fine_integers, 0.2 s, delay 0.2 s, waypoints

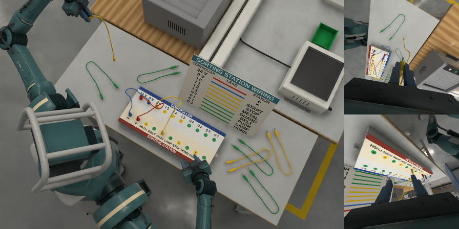R 359 -206 186, 17 62 -77, -96 26 0, 50. L 366 476 423, 15 -23 -96, 84 54 0, 11. Base. Camera 179 -304 1511, 18 22 -96, 79 -61 1
35937,-20576,18623,-15360,20090,5573,4964,36580,47551,42263,13883,25404,-1877,1067,0,0,0

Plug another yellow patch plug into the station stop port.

35960,-20622,18646,-15361,20087,5568,4964,36065,46354,44376,10688,25767,-2008,0,-1,9,-2
